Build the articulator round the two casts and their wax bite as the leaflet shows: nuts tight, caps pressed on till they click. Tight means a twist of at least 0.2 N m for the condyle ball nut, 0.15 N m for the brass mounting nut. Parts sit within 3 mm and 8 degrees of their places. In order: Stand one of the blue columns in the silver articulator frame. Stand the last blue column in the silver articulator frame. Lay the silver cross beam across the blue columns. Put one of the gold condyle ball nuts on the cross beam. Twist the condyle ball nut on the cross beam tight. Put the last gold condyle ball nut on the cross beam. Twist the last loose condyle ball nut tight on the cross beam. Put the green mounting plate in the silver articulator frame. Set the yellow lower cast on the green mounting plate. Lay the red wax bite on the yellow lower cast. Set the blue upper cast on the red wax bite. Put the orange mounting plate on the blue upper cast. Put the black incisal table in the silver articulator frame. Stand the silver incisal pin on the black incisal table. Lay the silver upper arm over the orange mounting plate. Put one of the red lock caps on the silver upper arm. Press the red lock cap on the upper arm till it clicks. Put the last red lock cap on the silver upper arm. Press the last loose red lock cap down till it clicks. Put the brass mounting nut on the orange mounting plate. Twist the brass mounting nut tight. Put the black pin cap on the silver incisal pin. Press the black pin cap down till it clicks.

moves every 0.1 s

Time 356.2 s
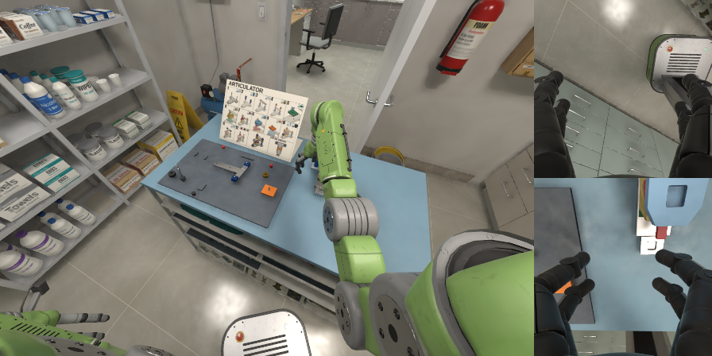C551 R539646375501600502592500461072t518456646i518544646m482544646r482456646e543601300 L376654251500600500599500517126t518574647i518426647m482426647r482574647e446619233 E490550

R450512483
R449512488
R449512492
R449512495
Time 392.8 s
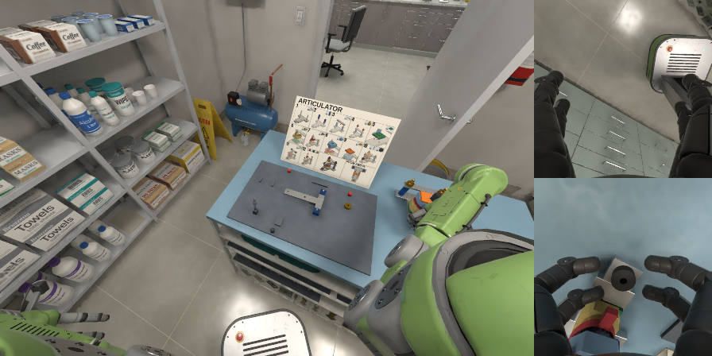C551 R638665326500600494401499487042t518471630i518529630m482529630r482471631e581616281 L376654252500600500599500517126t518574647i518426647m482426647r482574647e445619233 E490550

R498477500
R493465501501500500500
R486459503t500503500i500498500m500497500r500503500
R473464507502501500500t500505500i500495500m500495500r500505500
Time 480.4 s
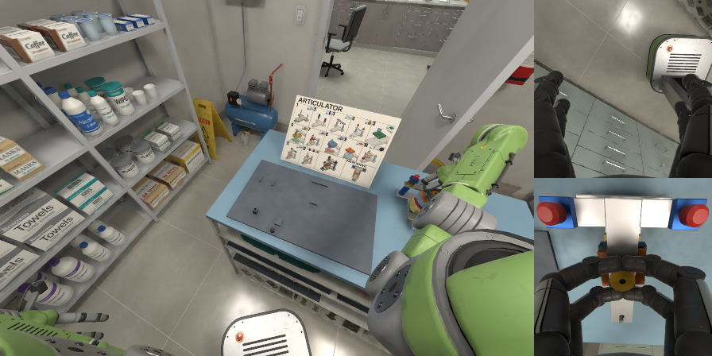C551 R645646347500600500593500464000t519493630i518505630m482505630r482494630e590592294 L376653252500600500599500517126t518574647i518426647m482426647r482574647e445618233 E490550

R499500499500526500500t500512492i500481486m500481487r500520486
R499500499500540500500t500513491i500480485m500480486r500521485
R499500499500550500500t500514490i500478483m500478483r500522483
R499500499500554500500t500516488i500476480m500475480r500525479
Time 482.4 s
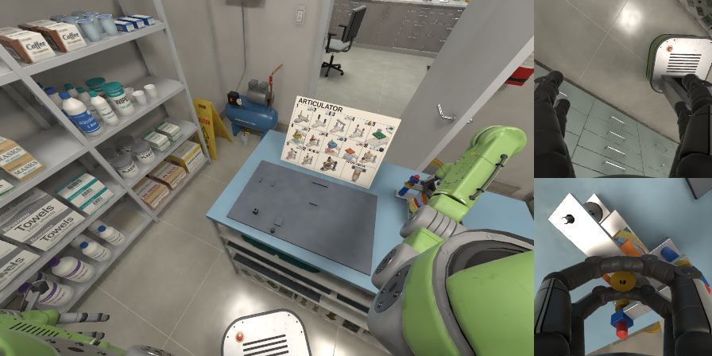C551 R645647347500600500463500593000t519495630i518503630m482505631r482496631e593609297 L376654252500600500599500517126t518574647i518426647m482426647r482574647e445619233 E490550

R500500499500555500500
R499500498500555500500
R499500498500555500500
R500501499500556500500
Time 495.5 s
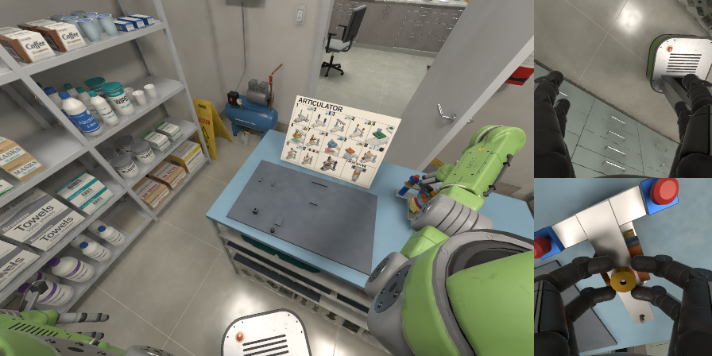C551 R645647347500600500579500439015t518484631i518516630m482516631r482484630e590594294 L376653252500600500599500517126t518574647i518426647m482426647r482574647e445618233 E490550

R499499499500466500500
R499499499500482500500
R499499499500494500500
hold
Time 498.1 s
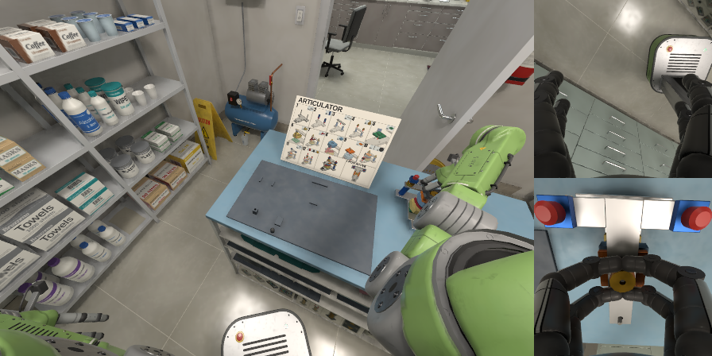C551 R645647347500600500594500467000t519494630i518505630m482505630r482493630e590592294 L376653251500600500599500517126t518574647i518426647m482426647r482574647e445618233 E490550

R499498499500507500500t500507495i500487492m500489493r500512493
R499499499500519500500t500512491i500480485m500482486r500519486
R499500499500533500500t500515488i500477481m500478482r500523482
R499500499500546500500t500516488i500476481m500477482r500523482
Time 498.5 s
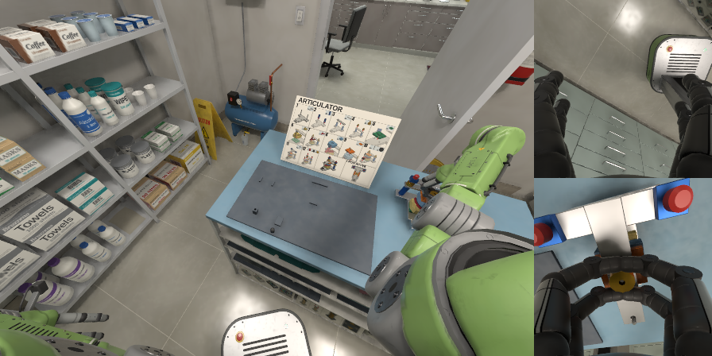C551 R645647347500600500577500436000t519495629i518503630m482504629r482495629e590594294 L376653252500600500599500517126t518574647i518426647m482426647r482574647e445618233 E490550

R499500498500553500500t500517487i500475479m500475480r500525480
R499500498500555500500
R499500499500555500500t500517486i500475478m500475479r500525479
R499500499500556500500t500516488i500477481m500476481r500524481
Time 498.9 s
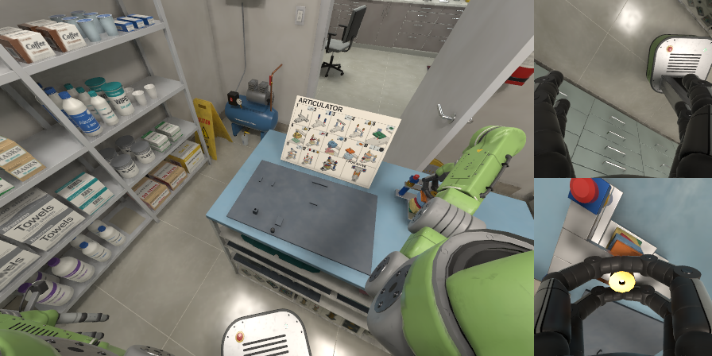C551 R645647347500600500505500400000t519495630i518503630m482504630r482495630e591598295 L376653252500600500599500517126t518574647i518426647m482426647r482574647e445618233 E490550

R499500499500556500500i500479482m500478482r500523482
R500501499500555500500t500515489m500478483r500522483
R500501499499555500500t500512491i500483486m500482486r500518486
R500501499499556500500i500483487m500482487r500518487
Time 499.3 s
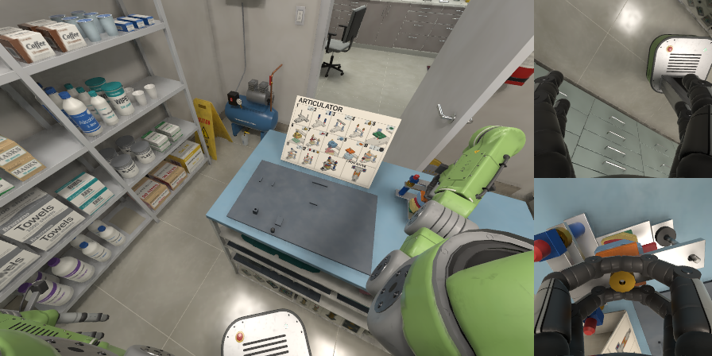C551 R646647348500600500429500429000t519495630i518503631m482504630r482495631e592602296 L376653252500600500599500517126t518574647i518426647m482426647r482574647e446618233 E490550

R500501499500556500500
R500500498500555500500i500483486
R500501498500555500500i500483487
R500501499500556500500
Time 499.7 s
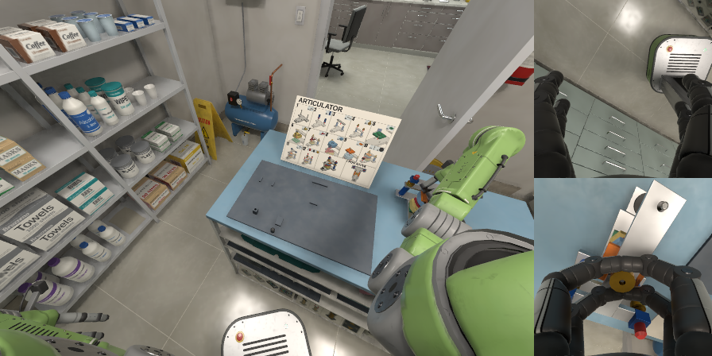C551 R646647347500600500400500505000t519495630i518503631m482504630r482495631e592606296 L376653252500600500599500517126t518574647i518426647m482426647r482574647e445618233 E490550

R500500499500555500500
R500501498500555501500
R500501498500556501500i500484487m500483487r500517487
R500500498500556500500e501503500
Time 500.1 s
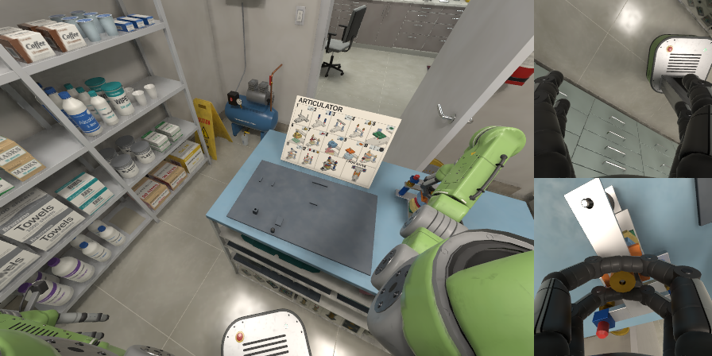C551 R646647347500600500436500577000t519495630i518503631m482504631r482495631e593609297 L376653252500600500599500517126t518574647i518426647m482426647r482574647e445618233 E490550

R499500498500555500500e500500500
R499501498500555500500
R499501498500556500500
R499500499500556500500m500482487
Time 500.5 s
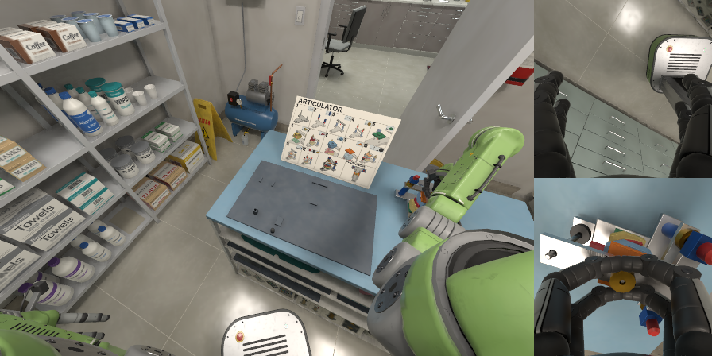C551 R646648347500600500514500599000t519495630i518503631m482504631r482495631e593611297 L376654252500600500599500517126t518574647i518426647m482426647r482574647e445619233 E490550

R499500499500556500500
R499500499500555500500
R499501498501555500500
R499500498501556500500
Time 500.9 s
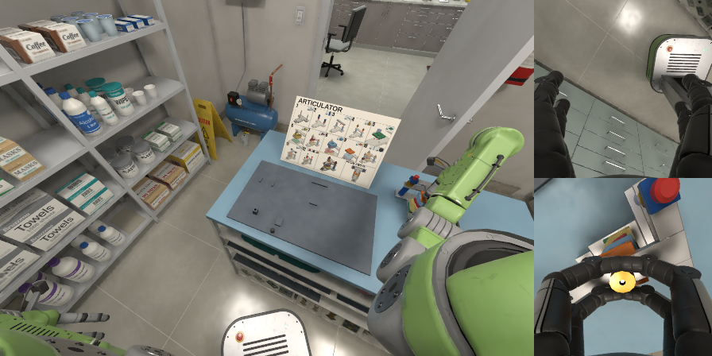C551 R646648347500600500583500556000t519495630i518503631m482504631r482495631e593613297 L376654252500600500599500517126t518574647i518426647m482426647r482574647e445619233 E490550

R499500498500550500500
R499500499500540500500m500483487
R499499499500526500500t500510493i500486489m500485489r500515489
R499499499500512500500t500502496i500496494m500495494r500505494
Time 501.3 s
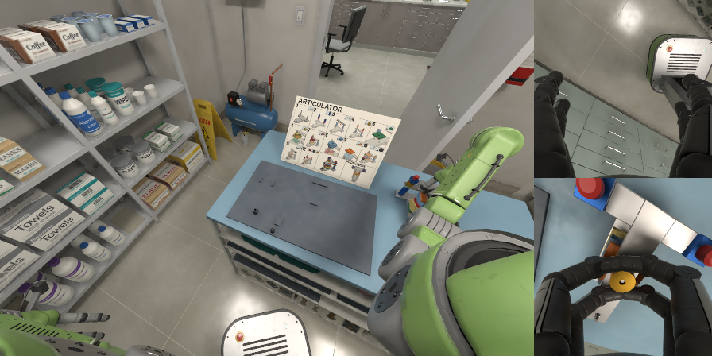C551 R646648347500600500600500508000t519495631i518503631m482504631r482495631e594613298 L376654252500600500599500517126t518574647i518426647m482426647r482574647e445619233 E490550

R499499499500497500500t500492499i500509499m500508499r500493499
R499498499500481500500t500489501i500513500m500512500r500489500
R499497499501466500500t500489502
R499498499501454500500i500509502m500508502r500491502
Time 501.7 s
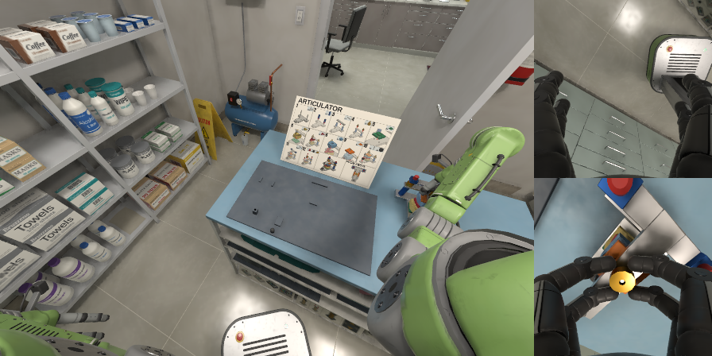C551 R645648347500600500591500542013t519485631i518514630m482514630r482486630e593613297 L376654252500600500599500517126t518574647i518426647m482426647r482574647e445619233 E490550

R499498498500447500500i500504501r500497501
R499499498500445500500i500501500r500499500
R499499499500445500500
R499499499500445500500
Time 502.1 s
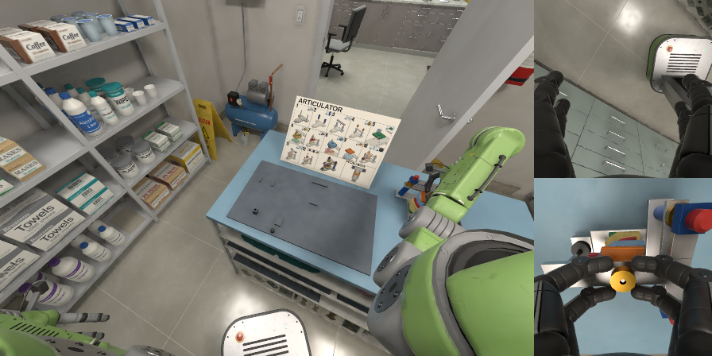C551 R645648347500600500531500595016t519484631i518516631m482516631r482484631e593611297 L376654252500600500599500517126t518574647i518426647m482426647r482574647e445619233 E490550

R499498499500444500500
R499499499500444500500
R499499499501445500500
R499499498500445500500
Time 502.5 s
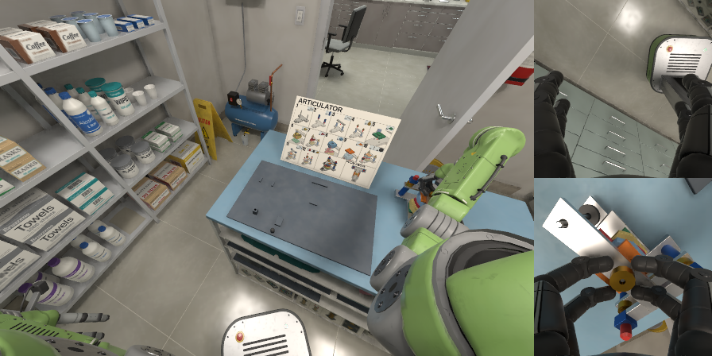C551 R645648347499600500450500587016t519484631i518516631m482516631r482484631e592608296 L376654252500600500599500517126t518574647i518426647m482426647r482574647e445619233 E490550

R499499498500444499500
R499498499500444500500
R499499499500445500500
R500498499501445500500
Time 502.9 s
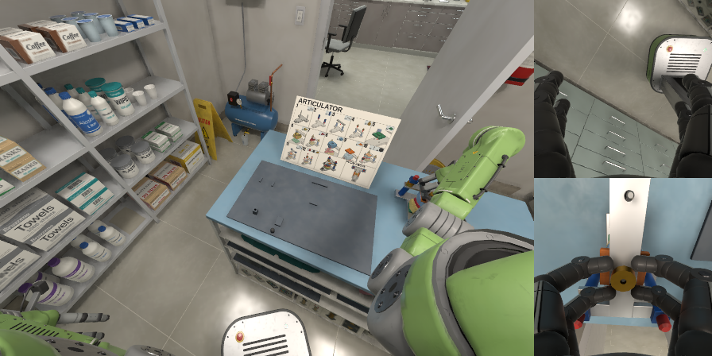C551 R645648347500600500402500521016t519484631i518516631m482516631r482484631e592605296 L376654252500600500599500517126t518574647i518426647m482426647r482574647e445619233 E490550

R499499499501444500500
R499499499500445499500
R499499499500445499500
R499498499500444500500
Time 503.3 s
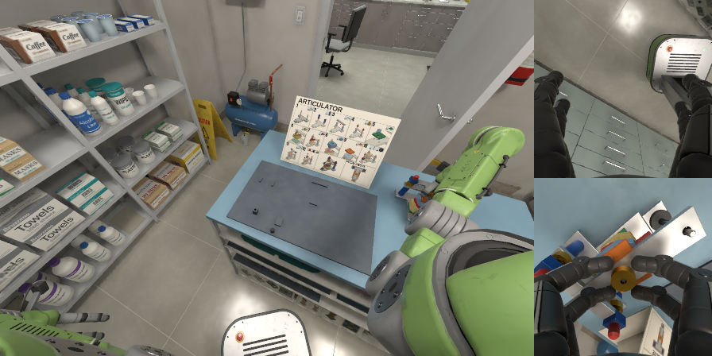C551 R645648347500600500419500442016t519484631i518516631m482516631r482484631e591602295 L376654252500600500599500517126t518574647i518426647m482426647r482574647e445619233 E490550

R499499498500444500500
R499499498500445500500
R499499499500445500500
R499498499501445500500
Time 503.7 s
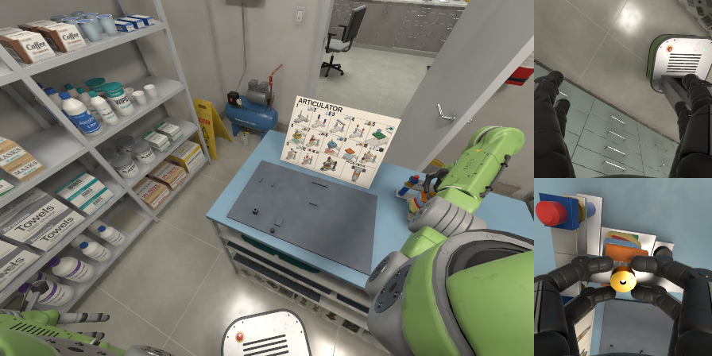C551 R645648347500600500489500401016t519484631i518516631m482516631r482484631e591598295 L376654252500600500599500517126t518574647i518426647m482426647r482574647e445619233 E490550

R499499499501444500500
R500499498500445499500
R500498499500445499500e500498500
R499499499500444500500
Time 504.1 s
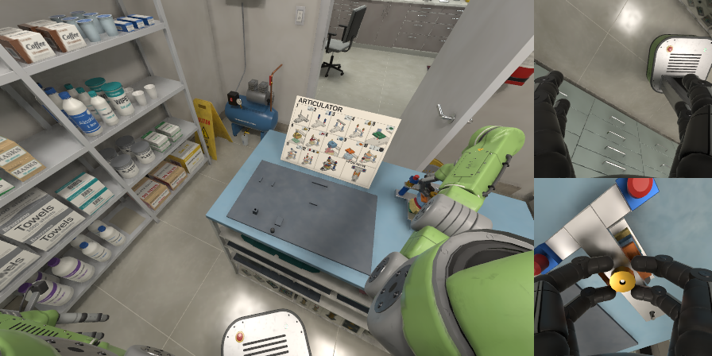C551 R646647347500600500566500425016t519484631i518516631m482516631r482484631e590594294 L376653252500600500599500517126t518574647i518426647m482426647r482574647e445618233 E490550

R499499499500450500500
R499498499500460500500e500499500
R499499499500474500500
R499499499500489500500e501505500 Le500499500
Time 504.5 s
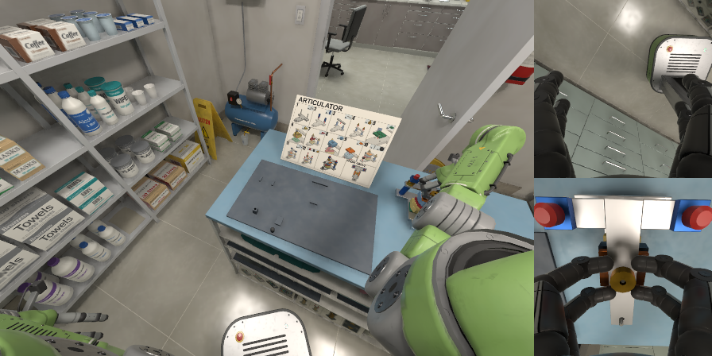C551 R645647347500600500594500467016t519484631i518516631m482516631r482484631e590593294 L376652252500600500599500517126t518574647i518426647m482426647r482574647e445618233 E490550

hold
hold
hold
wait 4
Rt500506500i500495500m500495500r500505500
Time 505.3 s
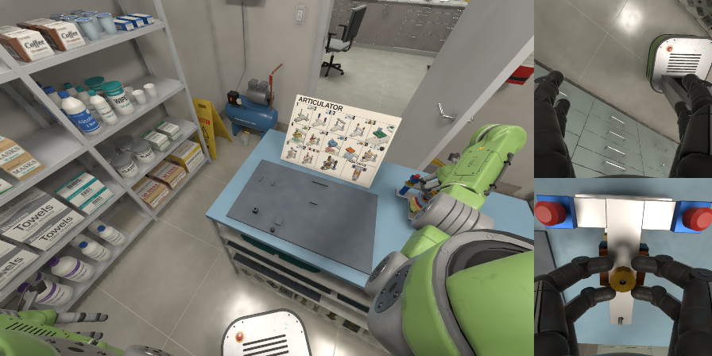C551 R645646347500600500594500467016t519484631i518516631m482516631r482484631e590594294 L376652252500600500599500517126t518574647i518426647m482426647r482574647e445617233 E490550

hold
Ri500495500m500495500r500505500
Rt500504500i500495500m500495500r500505500
Rt500503500i500495500m500495500r500505500
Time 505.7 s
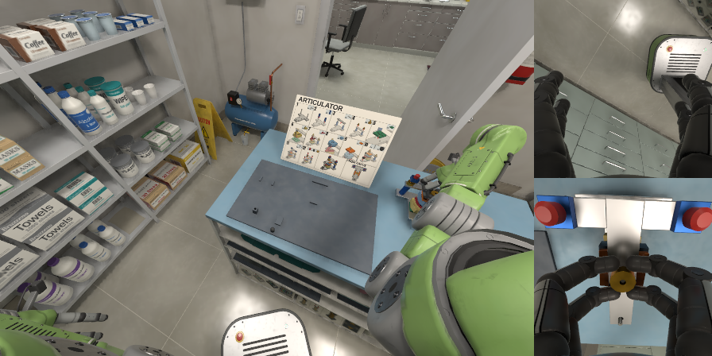C551 R645646347500600500594500467003t519490631i518510631m482510631r482490631e590594294 L376652252500600500599500517126t518574647i518426647m482426647r482574647e445617233 E490550

Rt500503500i500495500m500495500r500505500
Rt500504500i500495500m500500499r500501500
Rt500502499i500499499m500499499r500501499
R499500499t500501498i500497497m500496497r500504497
Rt500502497i500494496m500493496r500507496
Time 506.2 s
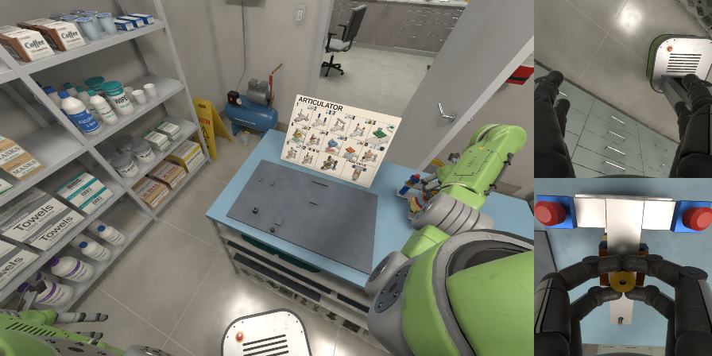C551 R645646347500600500594500467000t519493631i518507631m482508631r482492631e590594294 L376652252500600500599500517126t518574647i518426647m482426647r482574647e445617233 E490550

hold
R499498499501499500500m500494497
Rm500495498
R499498499500500500500
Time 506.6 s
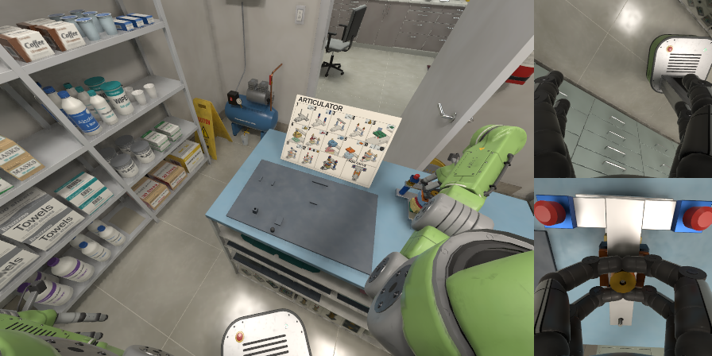C551 R645647347500600500595500467000t519493630i518506630m482506629r482493630e590594294 L376652252500600500599500517126t518574647i518426647m482426647r482574647e445617233 E490550

hold
hold
hold
R499499498500513500500t500504498i500493496m500493496r500508496
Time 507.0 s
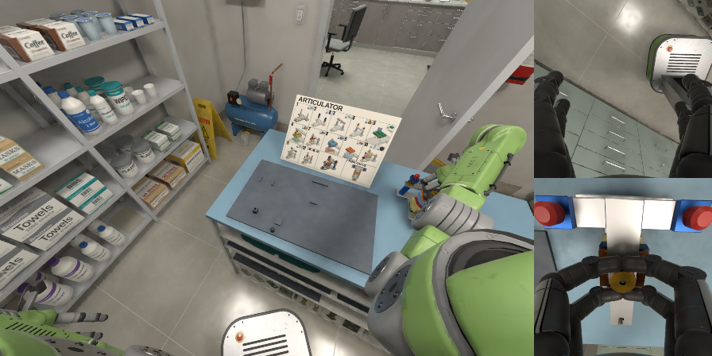C551 R645647347500600500594500465000t519493630i518506630m482506630r482493630e590594294 L376652252500600500599500517126t518574647i518426647m482426647r482574647e445617233 E490550

R499500498500527500500t500508495i500487492m500488492r500513492
R500500499500540500500t500512491i500482486m500481486r500519486
R499500499500550500500t500514490i500479484m500478484r500522483
R499500499500555500500t500515488i500477481m500476481r500524481
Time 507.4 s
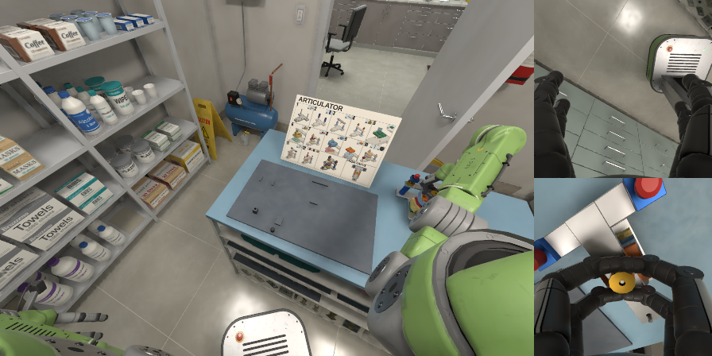C551 R645647347500600500554500416000t519495629i518504629m482504629r482495629e591597295 L376652252500600500599500517126t518574647i518426647m482426647r482574647e445617233 E490550

R499500499500555500500t499516488i500476480m500475480r500525480
R499500499500555500500m500475479r500525479
R499500499500556500500t500517487r500525478
R499500499500556500500i500476479m500474478r500526478
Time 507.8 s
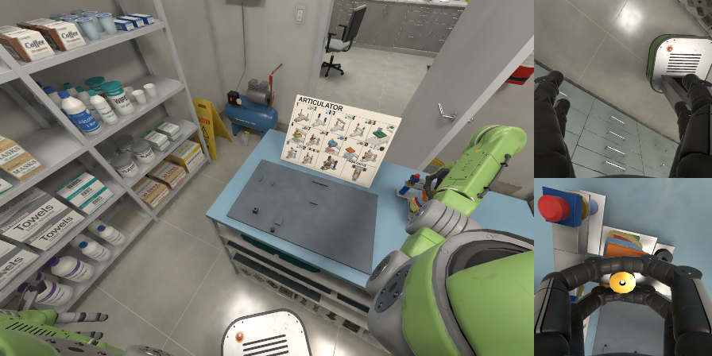C551 R645647348500600500474500404000t518495630i518503630m482505630r482496630e591601295 L376652252500600500599500517126t518574647i518426647m482426647r482574647e445617233 E490550

R500500498500555500500
R500500498500555500500t500516487i500476479m500475479r500525479
R500500499500556500500t500517486i500475478m500473477r500526477
R500500499500556500500t500514490i500480484m500478484r500521484
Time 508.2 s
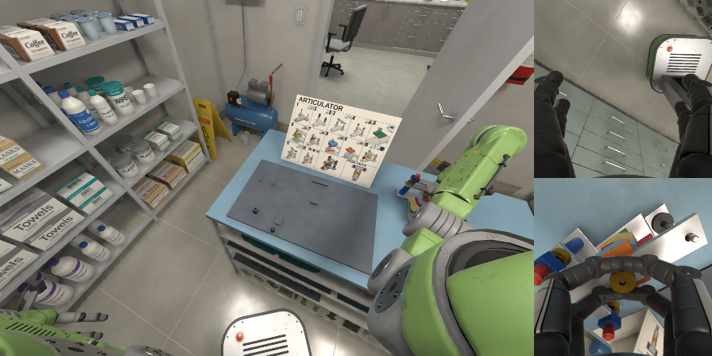C551 R646647348500600501411500455000t519496630i518503630m482505630r482496631e592605296 L376652252500600500599500517126t518574647i518426647m482426647r482574647e445617233 E490550

R499500498500555500500t500513491i500481485m500480485r500520485
R499500498500555500500t500518486i500475477m500473477r500527477
R500501499500556501500t500510493i500486489m500485489r500515489
R500501499500555501500t500508494i500488491m500486491r500513491
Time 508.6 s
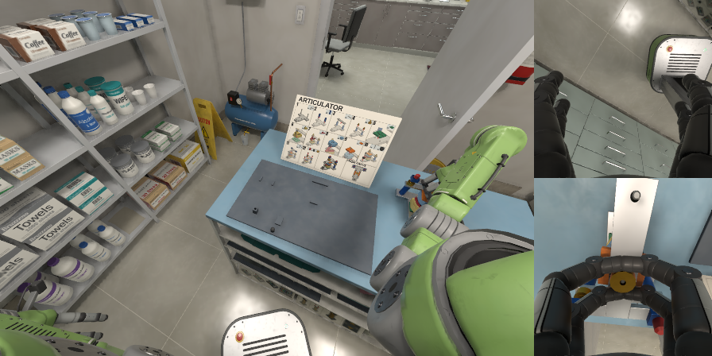C551 R646647348500600501406500535000t519496631i518503631m482504631r482496631e593608296 L376652252500600500599500517126t518574647i518426647m482426647r482574647e445617233 E490550

R499501498500555500500t500507495i500489492m500488492r500511492e501501501
R499501498500556500500t500508494i500488491m500486491r500513491
R499501499500556501500t500511492i500485488m500483488r500516488e501499500
R500501498500556501500
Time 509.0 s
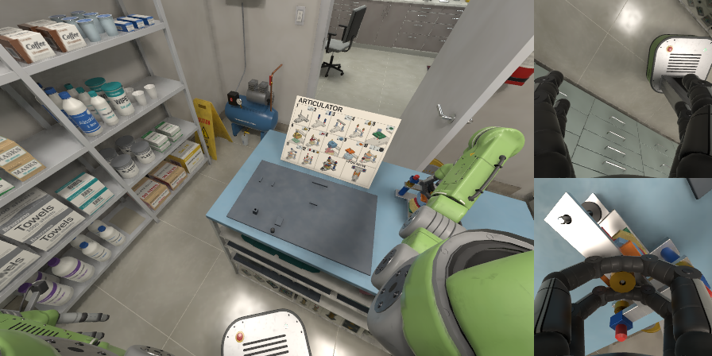C551 R645648348500600500463500593000t519495630i518503631m482505631r482496631e593610297 L376654252500600500599500517126t518574647i518426647m482426647r482574647e446618233 E490550

R500501498500555500500t500518485i500474477m500472476r500527476
R500501498500555500500t500512491i500483487m500481486r500518486
R499500498500556501500
R499500498500556501500t500510493i500486489m500484489r500515489
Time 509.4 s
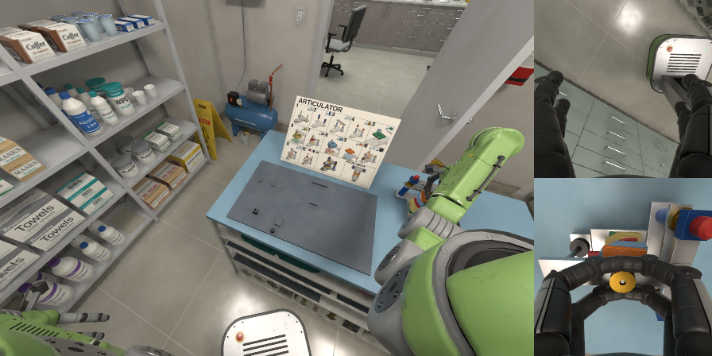C551 R645648347500600500544500590000t519496630i518503631m482505631r482496631e593612297 L376654252500600500599500517126t518574647i518426647m482426647r482574647e445618233 E490550

R499500498500556500500i500485489
R499500499500556500500t500511492i500484488m500483488r500516488
R499500499500554500500m500482487r500517487
R499500498500545500500t500512492i500483487m500481487
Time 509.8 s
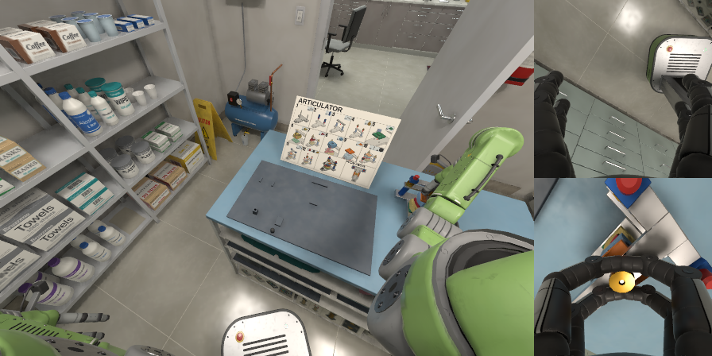C551 R646648347500600500595500531000t519495631i518503631m482505631r482496631e594614298 L376654252500600500599500517126t518574647i518426647m482426647r482574647e445618233 E490550

R499499498500534500500t500511492i500485488m500483488r500516488
R499499499500519500500t499518485i500474477m500472476r500526476
Rt499511492i500484488m500482488r500516488
R498499498501501500500t500512492m500482487r500517487
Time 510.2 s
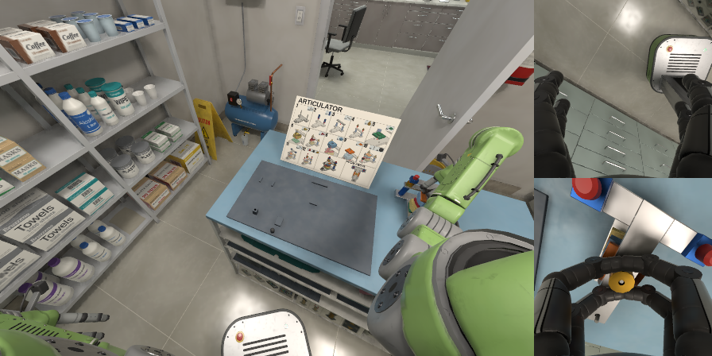C551 R646648347500600500600500508000t518495631i518504631m482505631r482496631e594613298 L376654252500600500599500517126t518574647i518426647m482426647r482574647e445618233 E490550

Ri500482487m500481487
Rt500514490i500480485m500479485r500519485
Rt500513490i500480485m500480485
Rt500505494i500490491m500489491r500510491
Rt500490499i500508498m500508498r500491498
Rt500479501i500522500m500521500r500478500
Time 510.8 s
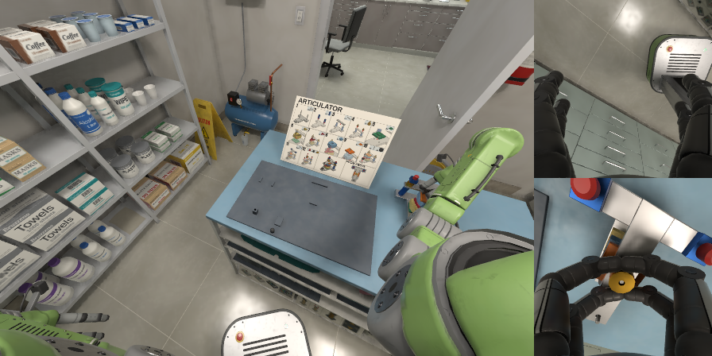C551 R645649347500600500600500507000t519491629i518506629m482508629r482493629e593614297 L376654251500600500599500517126t518574647i518426647m482426647r482574647e445618233 E490550

Rt500479501i500523501m500522501r500477501
R499498499t500482501i500520502r500479502
Rt500492499i500509500r500491500
Rt500498500i500503500r500495500
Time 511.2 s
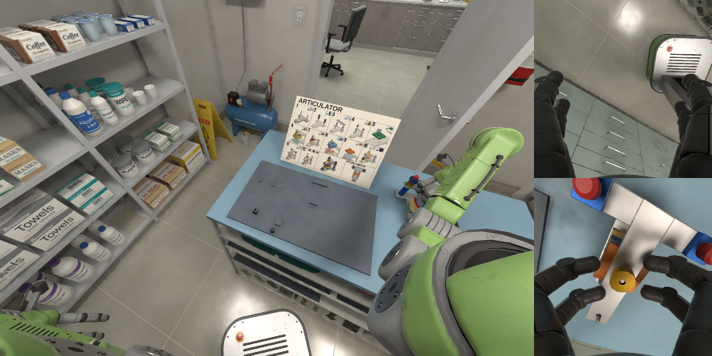C551 R645648347500600500600500508042t519470630i518528630m482528630r482472630e594614298 L376654252500600500599500517126t518574647i518426647m482426647r482574647e445618233 E490550

Rt500501500
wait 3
Rr500499501
hold
Rr500500501
hold
hold
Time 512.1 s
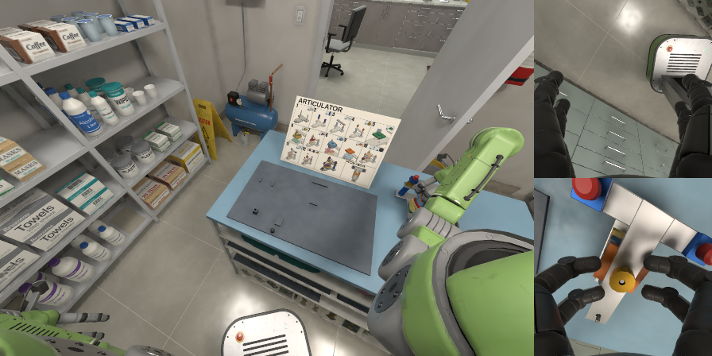C551 R645648347500600500600500508041t519472631i518528630m482528630r482471630e594614298 L376654252500600500599500517126t518574647i518426647m482426647r482574647e445618233 E490550

R501499496499482500500r500500501
R503499493498464499500
R504499493497457499500r500501500
R505499494497457498500
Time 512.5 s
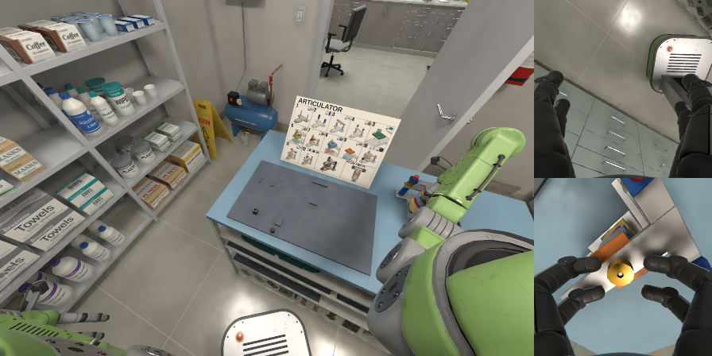C551 R647648345502600497583500555041t519472631i518528630m482528630r482471631e594612297 L376654252500600500599500517126t518574647i518426647m482426647r482574647e445618233 E490550

R507499496498457498500
R507498498498459498500
R504498499499475498500
R501499499500491499500
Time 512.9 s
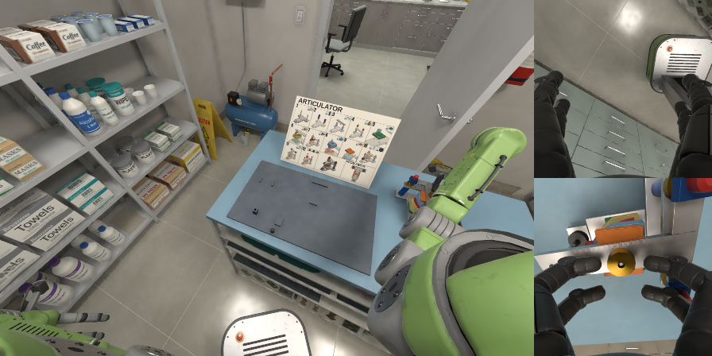C551 R650648345506600497549500587041t519472631i518528630m482528630r482472631e593611297 L376654252500600500599500517126t518574647i518426647m482426647r482574647e445618233 E490550

hold
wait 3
Rt500501500i500499500m500499500r500501500
Rt500505500i500495500m500495500r500505500
hold
